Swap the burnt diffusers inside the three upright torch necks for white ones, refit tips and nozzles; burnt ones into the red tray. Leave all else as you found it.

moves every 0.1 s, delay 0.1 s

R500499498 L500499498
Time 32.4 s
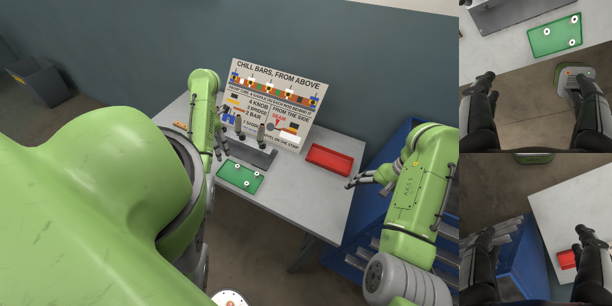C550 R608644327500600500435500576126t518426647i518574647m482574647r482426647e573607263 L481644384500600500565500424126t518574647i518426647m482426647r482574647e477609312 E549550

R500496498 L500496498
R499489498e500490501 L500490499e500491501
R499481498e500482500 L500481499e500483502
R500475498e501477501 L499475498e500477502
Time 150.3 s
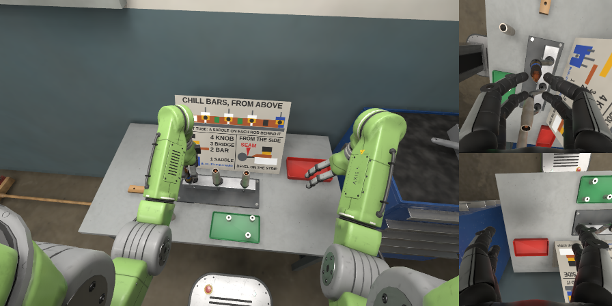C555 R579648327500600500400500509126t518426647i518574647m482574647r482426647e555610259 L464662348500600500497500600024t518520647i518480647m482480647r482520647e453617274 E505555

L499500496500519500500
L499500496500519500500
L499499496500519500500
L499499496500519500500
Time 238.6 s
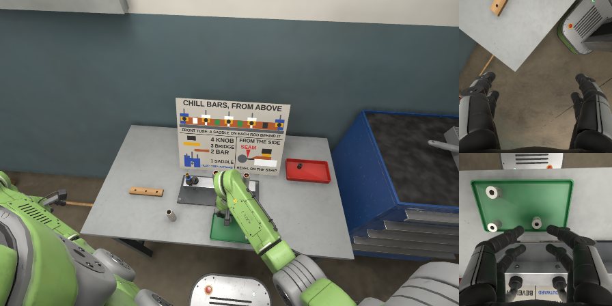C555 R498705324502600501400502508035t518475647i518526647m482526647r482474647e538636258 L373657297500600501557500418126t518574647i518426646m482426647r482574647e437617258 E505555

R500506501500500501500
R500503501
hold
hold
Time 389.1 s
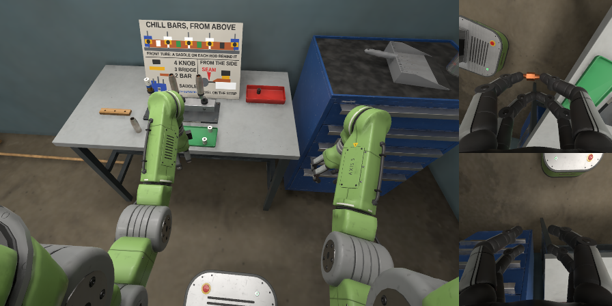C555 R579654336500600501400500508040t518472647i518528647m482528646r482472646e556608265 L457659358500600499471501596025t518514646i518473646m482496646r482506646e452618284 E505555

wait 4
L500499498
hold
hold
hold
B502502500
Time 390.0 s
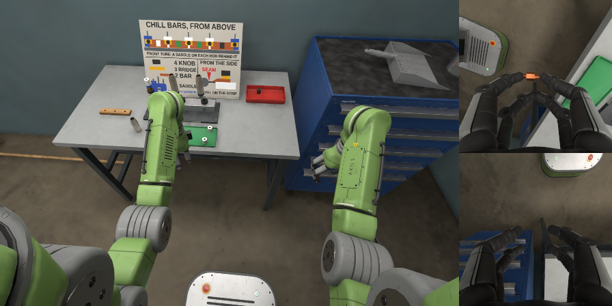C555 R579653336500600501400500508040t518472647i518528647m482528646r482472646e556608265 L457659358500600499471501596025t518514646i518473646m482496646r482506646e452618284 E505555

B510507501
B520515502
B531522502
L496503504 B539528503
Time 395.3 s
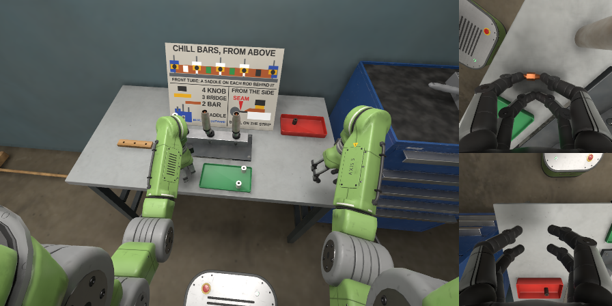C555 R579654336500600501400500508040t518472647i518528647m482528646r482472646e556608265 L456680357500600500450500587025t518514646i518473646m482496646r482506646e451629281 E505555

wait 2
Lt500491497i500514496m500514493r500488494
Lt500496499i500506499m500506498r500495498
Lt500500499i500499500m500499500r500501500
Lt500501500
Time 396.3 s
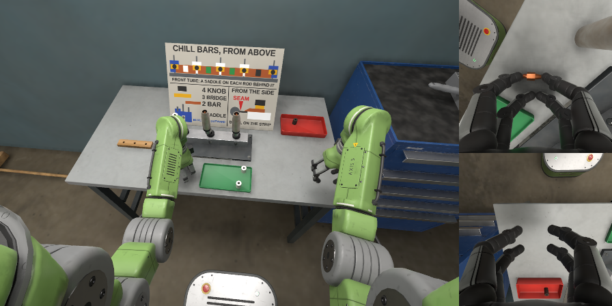C555 R579653336500600501400500508040t518472647i518528647m482528646r482472646e556608265 L456680357500600500450500587031t518517646i518471646m482493647r482509646e451629280 E505555

Lt500515500i500486500m500476500r500522500
Lm500479500r500519500
Li500494500
Li500499500r500505500
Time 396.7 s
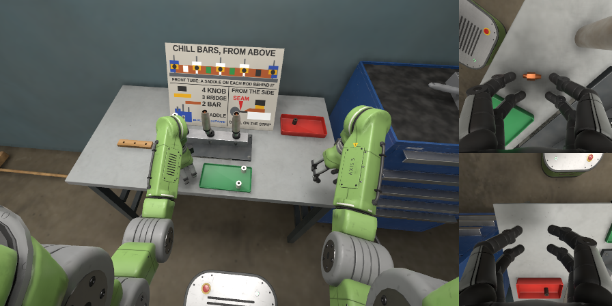C555 R579654336500600501400500508040t518472647i518528647m482528646r482472646e556608265 L456680357500600500450500587057t518531646i518458647m482472647r482528646e451629281 E505555

Li500503500
Li500504500
Li500504500
L500497499
L500494499
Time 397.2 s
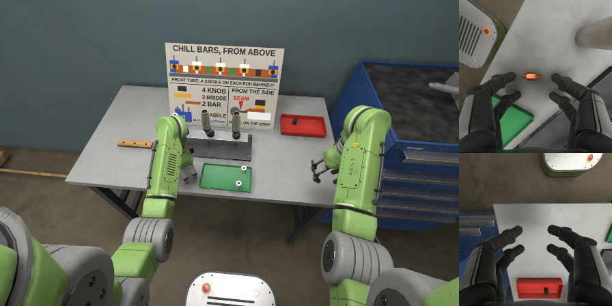C555 R579653336500600501400500508040t518472647i518528647m482528646r482472646e556608265 L456680357500600500450500587057t518533646i518460647m482467647r482533646e451629281 E505555

L500491499i500502500
L500489499i500503500
L500492499i500504500
L500496500i500505500
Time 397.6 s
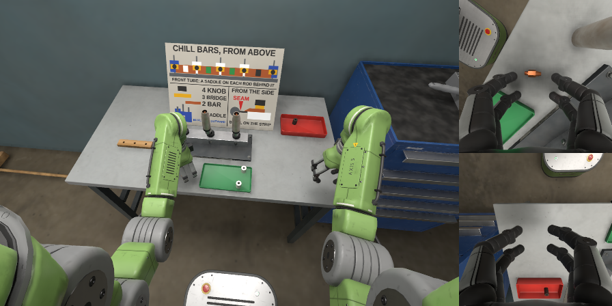C555 R579653336500600501400500508040t518472647i518528647m482528646r482472646e556608265 L456677357500600500450500587054t518533646i518463647m482467647r482533646e451628281 E505555

hold
hold
L500500499500499500500
L500499499500498500500
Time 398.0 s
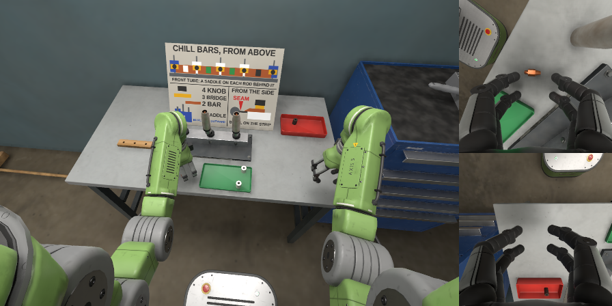C555 R579654336500600501400500508040t518472647i518528647m482528646r482472646e556608265 L456676357500600500450500587050t518533646i518467647m482467647r482533646e451628281 E505555

L499499499500496500500
L499498499500493500500t500501500i500499500
L498498499500491500500
L498498499500489500500m500499500r500501500
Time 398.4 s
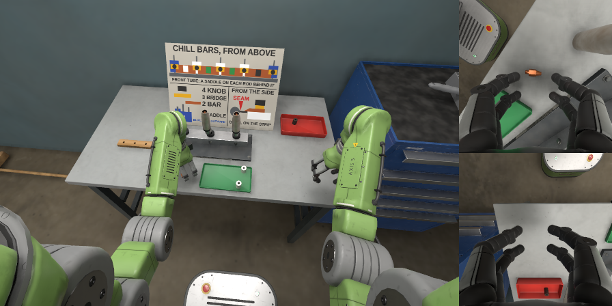C555 R579653336500600501400500508040t518472647i518528647m482528646r482472646e556608265 L455676357500600500443500582051t518533646i518467647m482467647r482533646e451628281 E505555

L498498499500486500500
L498498499500484500500t500501500
L498498499500483500500
L498498499500482500500i500499500m500499500r500501500
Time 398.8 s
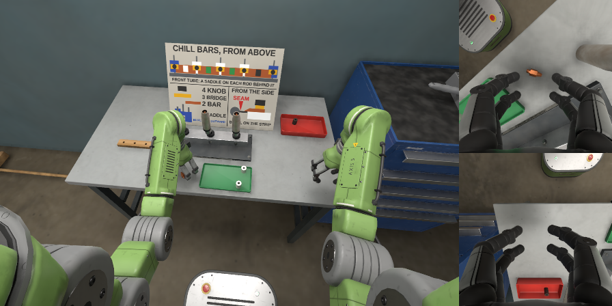C555 R579653336500600501400500508040t518472647i518528647m482528646r482472646e556608265 L455675357500600500427500568052t518534646i518466647m482466647r482534646e451628281 E505555

L497498499500482500500
L497498499500482500500t500501500m500499500r500502500
L497497500500482500500i500499500
L498497500500482500500m500499500
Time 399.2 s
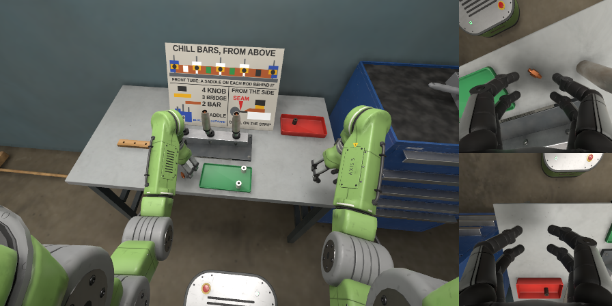C555 R579653336500600501400500508040t518472647i518528647m482528646r482472646e556608265 L454675357500600500411500545054t518535646i518465647m482466647r482535646e451629281 E505555

L498497499500482500500i500499500
L497498498500482500500t500501500i500499500m500499500
L497498499500482500500i500499500m500499500
L497497499500482500500t500501500i500499500m500498500r500501500
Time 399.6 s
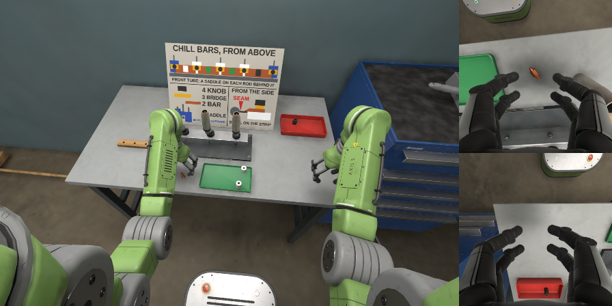C555 R579654336500600501400500508040t518472647i518528647m482528646r482472646e556608265 L452674357500600500402500519055t518536646i518465647m482465647r482535646e451629282 E505555

L498497499500483500500i500499500
L498498499500483500500t500501500i500499500r500502500
L498498500500482500500i500499500
L498498500500482500500t500501500i500499500m500499500
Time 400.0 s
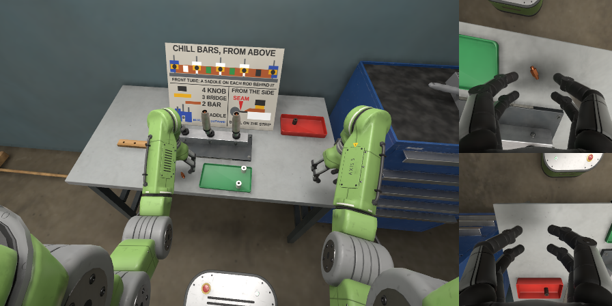C555 R579653336500600501400500508040t518472647i518528647m482528646r482472646e556608265 L451673357500600500400500492057t518536646i518464646m482463647r482536646e450630282 E505555

L498497499500483500500i500499500
L498497499500484500500t500501500i500499500
L498498499500485500500i500499500
L498498499500487500500
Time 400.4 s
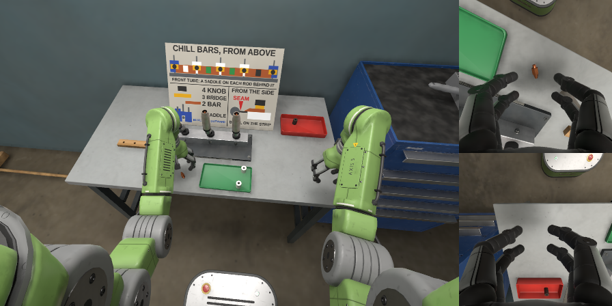C555 R579653336500600501400500508040t518472647i518528647m482528646r482472646e556608265 L451672357500600500406500467058t518537646i518463646m482463647r482537646e450630283 E505555

L499498499500490500500
L499499499500493500500
L499499499500495500500
L499499499500497500500
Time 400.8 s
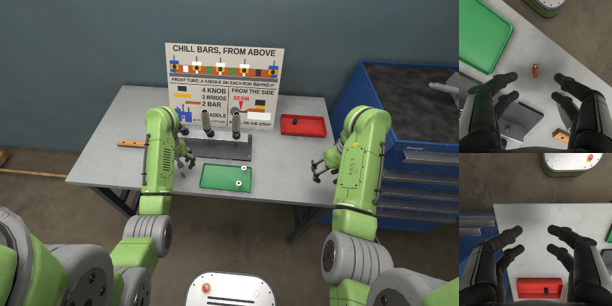C555 R579653336500600501400500508040t518472647i518528647m482528646r482472646e556608265 L450672357500600500411500454059t518537646i518463646m482463646r482537646e450631283 E505555

hold
hold
Lt500502501i500498501m500498501r500502501
Lt500511503i500489502m500489502r500511503
Lt500522503i500476502m500476502r500524502
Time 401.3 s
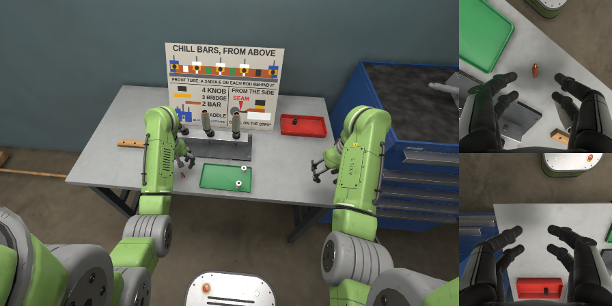C555 R579653336500600501400500508040t518472647i518528647m482528646r482472646e556608265 L450672357500600500412500452062t518539647i518461647m482461647r482539647e450631283 E505555

Lt500527501i500469500m500469500r500530500
Lt500523498i500475498m500475498r500525498
Lt500516497
hold
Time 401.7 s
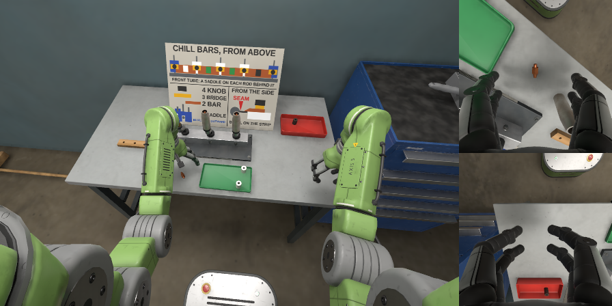C555 R579653336500600501400500508040t518472647i518528647m482528646r482472646e556608265 L450672357500600500412500453125t518570648i518429648m482429648r482571648e450631283 E505555

hold
L500499500t500499500
Lt500492500i500505500m500505500r500495500
L500500499t500487500i500511500m500511500r500489500
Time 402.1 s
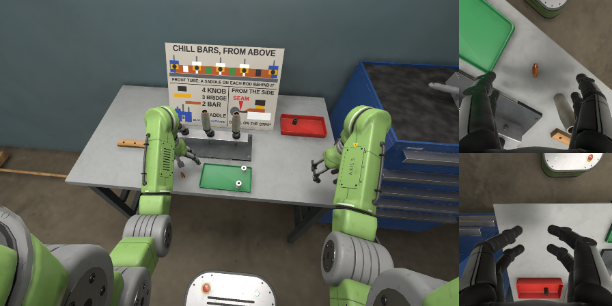C555 R579653336500600501400500508040t518472647i518528647m482528646r482472646e556608265 L450672357500600500412500452126t518574647i518427647m482427647r482573647e450631283 E505555

L500502499t500489499i500511499m500510499r500490499
L500504499t500491499i500510499m500510499r500490499
L499505500t500494500i500510500m500510500r500490500
L499505500501499500500t500495500i500512500m500511500r500488500
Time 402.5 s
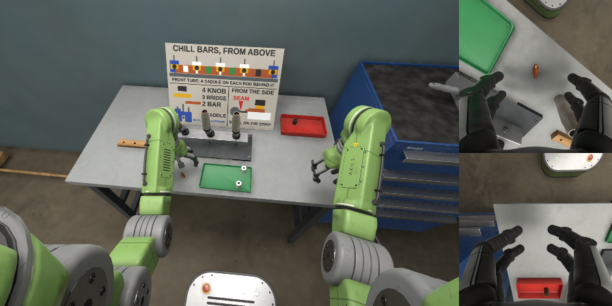C555 R579653336500600501400500508040t518472647i518528647m482528646r482472646e556608265 L450673357500600499412500453102t518559646i518441647m482441647r482559647e450631283 E505555

L500506499t500495500i500512500m500512500r500488500
L500506499t500494500i500511497m500511498r500489498
L500506500t500493500i500512492m500511493r500488493
L499505500t500492500i500513486m500513487r500487487
